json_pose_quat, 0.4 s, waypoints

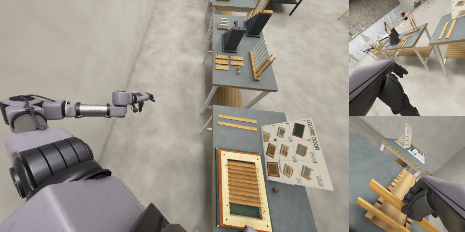R 149 -563 71, -5 -4 -100, -82 -57 6, 0, tips 14 39 124, 21 54 125, 5 53 125, -11 41 59, -27 38 54. L 361 437 260, 0 0 -100, -100 0 0, 96, tips 15 12 123, 26 -105 124, 5 -106 125, -16 -106 122, -40 -102 103. Base. Camera 204 40 954, 30 27 -92, 67 -74 0
{"right": {"position": [0.149, -0.563, 0.071], "rotation": [0.027, 0.886, -0.463, -0.012], "gripper": 0.000, "thumb": [0.014, 0.039, 0.124], "index": [0.021, 0.054, 0.125], "middle": [0.005, 0.053, 0.125], "ring": [-0.011, 0.041, 0.059], "little": [-0.027, 0.038, 0.054]}, "left": {"position": [0.361, 0.437, 0.260], "rotation": [0.000, 0.707, -0.707, 0.000], "gripper": 0.096, "thumb": [0.015, 0.012, 0.123], "index": [0.026, -0.105, 0.124], "middle": [0.005, -0.106, 0.125], "ring": [-0.016, -0.106, 0.122], "little": [-0.040, -0.102, 0.103]}, "base": [0.000, 0.000, 0.000]}

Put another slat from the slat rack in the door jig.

{"right": {"position": [0.215, -0.530, 0.092], "rotation": [-0.076, 0.883, -0.461, 0.037], "thumb": [0.018, 0.066, 0.111], "index": [0.020, 0.038, 0.118], "middle": [0.005, 0.039, 0.117], "ring": [-0.012, 0.042, 0.056], "little": [-0.027, 0.039, 0.052]}}
